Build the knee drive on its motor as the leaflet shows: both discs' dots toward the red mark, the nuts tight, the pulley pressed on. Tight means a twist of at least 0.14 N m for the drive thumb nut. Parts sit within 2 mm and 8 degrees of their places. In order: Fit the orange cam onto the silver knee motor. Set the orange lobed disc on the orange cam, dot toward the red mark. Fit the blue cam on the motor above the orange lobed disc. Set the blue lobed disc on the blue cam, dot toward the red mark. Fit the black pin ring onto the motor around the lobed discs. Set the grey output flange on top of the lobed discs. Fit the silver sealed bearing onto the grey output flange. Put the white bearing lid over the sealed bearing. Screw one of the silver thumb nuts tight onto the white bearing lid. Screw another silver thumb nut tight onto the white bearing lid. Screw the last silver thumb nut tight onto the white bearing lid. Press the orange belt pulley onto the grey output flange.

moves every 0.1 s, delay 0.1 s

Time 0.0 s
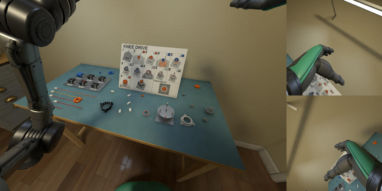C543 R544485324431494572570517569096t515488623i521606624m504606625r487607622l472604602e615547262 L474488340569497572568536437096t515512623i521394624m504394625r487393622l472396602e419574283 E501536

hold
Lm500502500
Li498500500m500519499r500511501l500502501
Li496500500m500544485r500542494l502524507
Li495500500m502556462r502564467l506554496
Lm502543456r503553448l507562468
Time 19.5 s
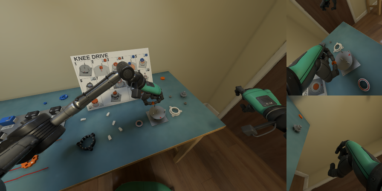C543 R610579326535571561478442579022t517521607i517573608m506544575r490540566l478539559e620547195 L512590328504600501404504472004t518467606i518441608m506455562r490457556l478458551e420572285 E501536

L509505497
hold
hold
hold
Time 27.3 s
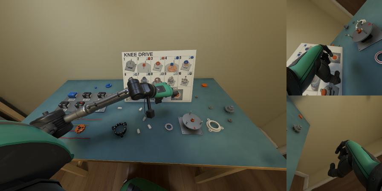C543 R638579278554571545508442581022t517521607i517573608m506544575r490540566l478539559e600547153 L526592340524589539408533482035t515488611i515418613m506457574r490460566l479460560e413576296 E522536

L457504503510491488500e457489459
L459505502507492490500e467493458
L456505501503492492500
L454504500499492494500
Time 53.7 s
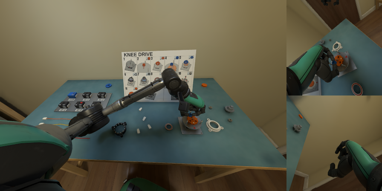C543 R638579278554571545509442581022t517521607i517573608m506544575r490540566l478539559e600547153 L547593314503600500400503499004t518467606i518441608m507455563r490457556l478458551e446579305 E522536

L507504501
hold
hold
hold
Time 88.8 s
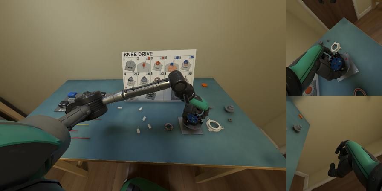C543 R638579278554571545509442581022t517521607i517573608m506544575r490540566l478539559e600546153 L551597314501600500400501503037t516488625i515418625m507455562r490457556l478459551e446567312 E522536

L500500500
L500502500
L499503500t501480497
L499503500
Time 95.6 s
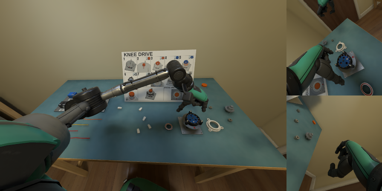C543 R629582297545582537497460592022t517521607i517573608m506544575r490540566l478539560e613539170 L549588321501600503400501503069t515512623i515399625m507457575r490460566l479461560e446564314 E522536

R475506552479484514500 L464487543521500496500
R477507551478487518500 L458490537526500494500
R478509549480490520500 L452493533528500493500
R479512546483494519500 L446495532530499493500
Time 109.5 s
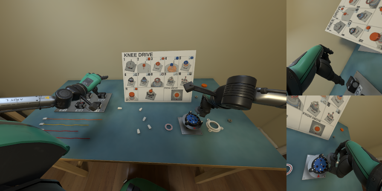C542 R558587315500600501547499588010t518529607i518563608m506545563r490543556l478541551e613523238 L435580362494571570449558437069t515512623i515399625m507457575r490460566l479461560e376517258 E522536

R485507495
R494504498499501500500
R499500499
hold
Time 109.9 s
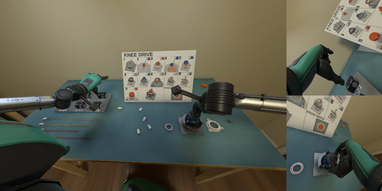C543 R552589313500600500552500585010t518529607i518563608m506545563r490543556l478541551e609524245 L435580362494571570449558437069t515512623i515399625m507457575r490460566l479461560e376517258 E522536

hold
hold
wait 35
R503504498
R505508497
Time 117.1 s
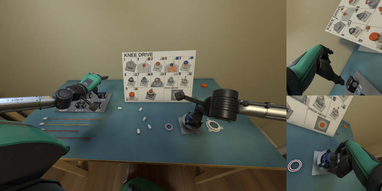C542 R554593313499600501548499588010t518530606i518563608m506545563r490543556l478541551e611527242 L435580362494571570449558437069t515512623i515399625m507457575r490460566l479461560e376518259 E522536

hold
hold
hold
hold
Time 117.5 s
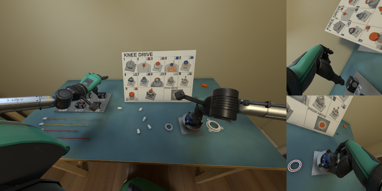C543 R554593313499600501548500588010t518530606i518563608m506545563r490543556l478541551e611526242 L435580362494571570449558437069t515512623i515399625m507457575r490460566l479461560e376517258 E522536

hold
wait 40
R499500500
R499498499500501500500
R499498499500503500500
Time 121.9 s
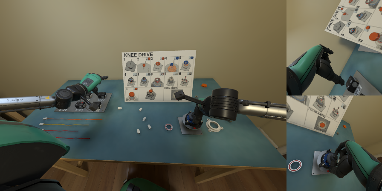C543 R554593313499600501548500588010t518530606i518563608m506545563r490543556l478541551e611526242 L435580362494571570449558437069t515512623i515399625m507457575r490460566l479461560e376517258 E522536

R499498499500505499500
R499500499500506499500
R500503499
R501505500
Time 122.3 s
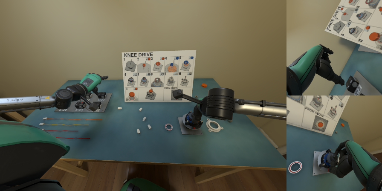C543 R553593312500600501554499584010t518530606i518563608m506545563r490543556l478541551e610526244 L435580362494571570449558437069t515512623i515399625m507457575r490460566l479461560e376517258 E522536

R501505500
R501505500
R500504500
R500503500
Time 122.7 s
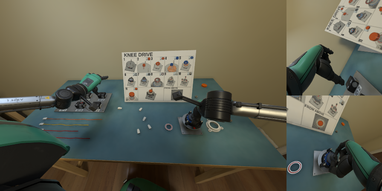C543 R554595312500600501554500584010t518530606i518563608m506545563r490543556l478541551e610527244 L435580362494571570449558437069t515512623i515399625m507457575r490460566l479461560e376517258 E522536

R500503500
R500503500
R500503500
R500504500
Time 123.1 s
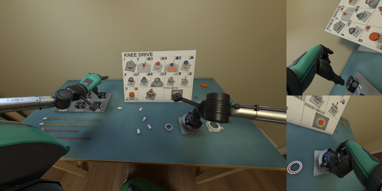C543 R554596312500600501554499584010t518530606i518563608m506545563r490543556l478541551e610528245 L435580362494571570449558437069t515512623i515399625m507457575r490460566l479461560e376517258 E522536

R500504500t500505498i501490495
R500500500
hold
hold
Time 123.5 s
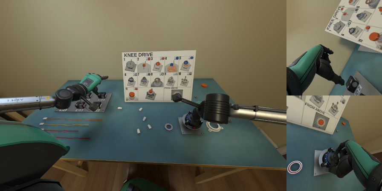C542 R554597312500600501554499584010t518529607i518563608m506545563r490543556l478541551e610529245 L435580362494571570449558437069t515512623i515399625m507457575r490460566l479461560e376518259 E522536

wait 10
Ri502491495
Rt500502499i501496498
Rt500499500i500500501
R500499500i500501500
Rt500498500i500502500
Rt500497500i500502499
Rt499496500i499504500
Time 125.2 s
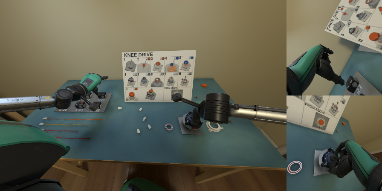C543 R554596312500600501554499584012t518528607i518565608m506545563r490543556l478541551e610529245 L435580362494571570449558437069t515512623i515399625m507457575r490460566l479461560e376517258 E522536

Rt499496500i499504500m500499505r500498504l500500503
Rt499498500m500499506r500499503l500499503
Rm500500507r500498507l501498506
Rt500501500m500500506r500499504
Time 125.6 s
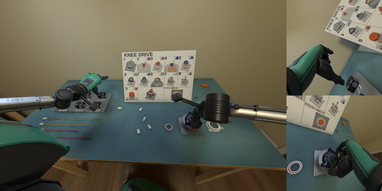C543 R554596312500600501554499584018t517524607i517569608m506544568r490542559l478541554e610529245 L435580362494571570449558437069t515512623i515399625m507457575r490460566l479461560e376517258 E522536

Rm500500505r500500504l500500503
Rr500500502l500500502
Rm500500502r500500502l500500502
Rr500500502
Rr500500502
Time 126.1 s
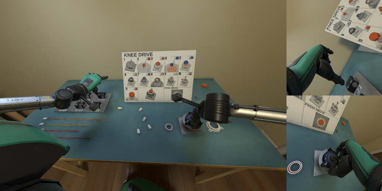C543 R554596312500600501554499584017t517524607i517569608m506544574r490541564l478540559e610529245 L435580362494571570449558437069t515512623i515399625m507457575r490460566l479461560e376517258 E522536

Rr500499501
Rr500499501
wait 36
R500493499
R499484501t500497500i500502500
R494475509501496500500t498492500i499508499
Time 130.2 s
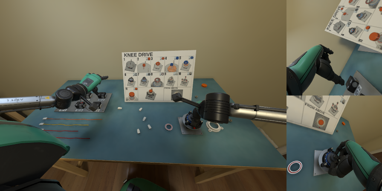C543 R553595312500600501554499584017t517525607i517569608m506544574r490540566l478540559e610528244 L435580362494571570449558437069t515512623i515399625m507457575r490460566l479461560e376517258 E522536

R487472517501491500500t499492500
R477480520502480500500e495492506
R470492518504469500500e497496503
R468504510504464500500e500503500
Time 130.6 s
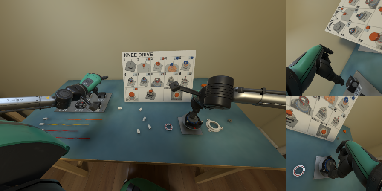C542 R550586317500600502546498589028t516518607i516577607m506544574r490540566l478540559e608524246 L435580362494571570449558437069t515512623i515399625m507457575r490460566l479461560e376518259 E522536

R469512502503462499500e503507498
R470521495500462499500e503509499
R471527490498464500500e500511502
R475532484497470500500e499511503
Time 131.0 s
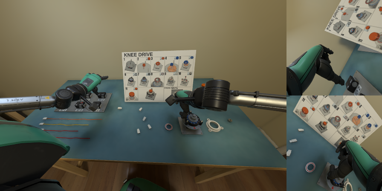C543 R535590320500600505488495599029t516516607i516577607m506544574r490540566l478540559e608526247 L435580362494571570449558437069t515512623i515399625m507457575r490460566l479461560e376517258 E522536

R480534480498478500500
R487527482499487501500
R494518486500494501500
R499509493
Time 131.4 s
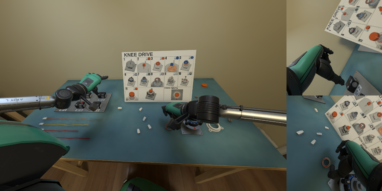C543 R526602313499600502456498590029t516516607i516577607m506544574r490540566l478540559e608531248 L435580362494571570449558437069t515512623i515399625m507457575r490460566l479461560e376517258 E522536

hold
hold
hold
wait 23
R500502499
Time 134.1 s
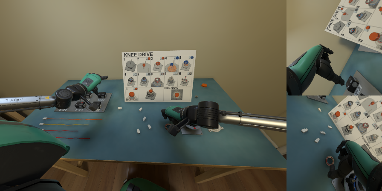C543 R526605312499600502455498589029t516516607i516577607m506544574r490540566l478540559e608533247 L435580362494571570449558437069t515512623i515399625m507457575r490460566l479461560e376517258 E522536

R500504499
R500505500
R500505500
R501505500
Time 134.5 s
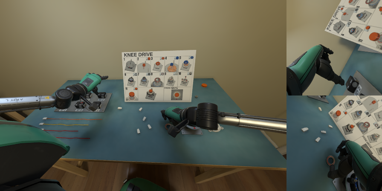C543 R526607312499600502455498589029t516516607i516577607m506544574r490540566l478540559e608534247 L435580362494571570449558437069t515512623i515399625m507457575r490460566l479461560e376517258 E522536

R501505500
R501505500
R500505499
R500505500
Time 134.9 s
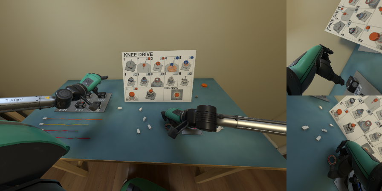C543 R526609312499600502455498589029t516516607i516577607m506544574r490540566l478540559e608535248 L435580362494571570449558437069t515512623i515399625m507457575r490460566l479461560e376517258 E522536

R500505500
R500505500
R500505500
R500505500
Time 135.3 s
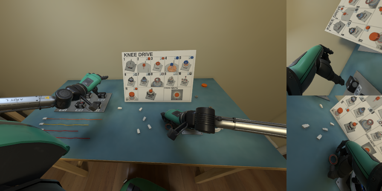C543 R526611312499600502455498589029t516516607i516577607m506544574r490540566l478540559e608537248 L435580362494571570449558437069t515512623i515399625m507457575r490460566l479461560e376517258 E522536

R500505499
R500505499
R500504500
R500500500
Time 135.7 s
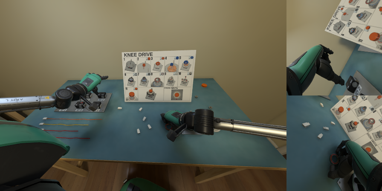C543 R526613312499600502455498589029t516517607i516577607m506544574r490540566l478540559e608538248 L435579362494571570449558437069t515512623i515399625m507457575r490460566l479461560e376517258 E522536

hold
hold
hold
hold
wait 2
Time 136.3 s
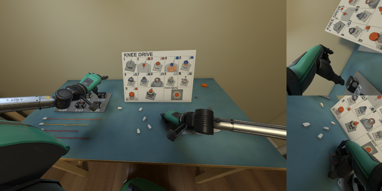C543 R526613311499600502455498589029t516517607i516577607m506544574r490540566l478540559e608538248 L435580362494571570449558437069t515512623i515399625m507457575r490460566l479461560e376517258 E522536

Rt501500500
hold
hold
hold
Rt500499500
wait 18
R501500500
R501500501
R502500501499501499500t501505500i501495500
hold
R500500500500500500500
Rt500503499i500495500
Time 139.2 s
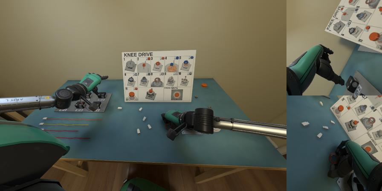C543 R527613312500600501455499590026t516518607i516575607m506544574r490540566l478540559e608538248 L435580362494571570449558437069t515512623i515399625m507457575r490460566l479461560e376517258 E522536

Ri500495500
R500500500t500502500i500495500
Rt500499500i500499499
R500501500t500502500i500498499m500500498r500500498l501500499
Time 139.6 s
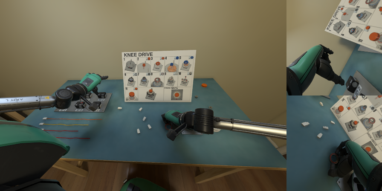C543 R526613312499600501455499589021t517521606i517570607m506544574r490540566l478540559e608538248 L435580362494571570449558437069t515512623i515399625m507457575r490460566l479461560e376517258 E522536

Rt500505499i501496498m500500497r500500497l501500497
Rm500500497
Ri501495498m500500497r500500497
Rm500500497r500500497l500500498
R500501500t501507498i501492498m500500497l500500498
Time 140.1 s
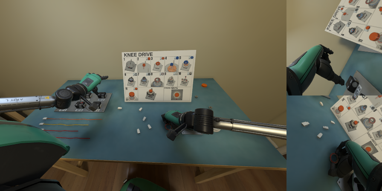C543 R526613312499600501455499589019t516522606i517569607m506544570r490540562l479540556e608538248 L435580362494571570449558437069t515512623i515399625m507457575r490460566l479461560e376517258 E522536

Rm500500497r500500497l500501498
Rm500500497l500501498
Rm500500497r500501497l500501498
hold
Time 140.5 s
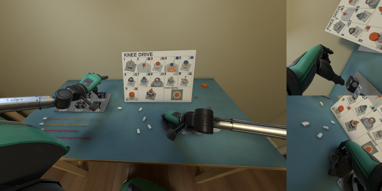C543 R526613312499600501455499589019t517523606i517569607m506544567r490540560l479540554e608538248 L435579362494571570449558437069t515512623i515399625m507457575r490460566l479461560e376517258 E522536

Rm500500497r500501498l500501498
hold
hold
Rm500501499r499501499
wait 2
Rr500502499
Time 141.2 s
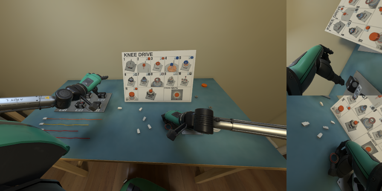C543 R526613312499600501455499589019t517523606i517569607m506545562r490543556l478542551e608538248 L435579362494571570449558437069t515512623i515399625m507457575r490460566l479461560e376517258 E522536

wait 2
R500491500
R502479500
R506464501
R510456501
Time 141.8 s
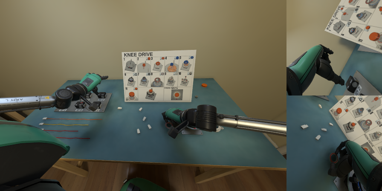C543 R527609312499600501455499589019t517523607i517569607m506545562r490543556l478542551e608536247 L435580362494571570449558437069t515512623i515399625m507457575r490460566l479461560e376517258 E522536

R516452501e509472483
R523455501e510473478
R532463502
R539474502
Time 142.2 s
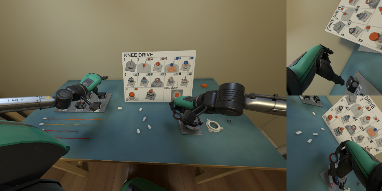C542 R535589312499600502455498589019t517523607i517569607m506545562r490543556l478542551e612526240 L435580362494571570449558437069t515512623i515399625m507457575r490460566l479461560e376518259 E522536

R541493502500499500500
R537509503
R526517502
R513516501
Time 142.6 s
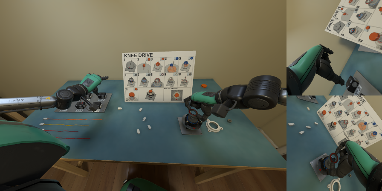C542 R551587313499600502455498589019t517523607i517569607m506545562r490543556l478542551e618526228 L435580362494571570449558437069t515512623i515399625m507457575r490460566l479461560e376518259 E522536

R504509500
R501503500
hold
hold
hold
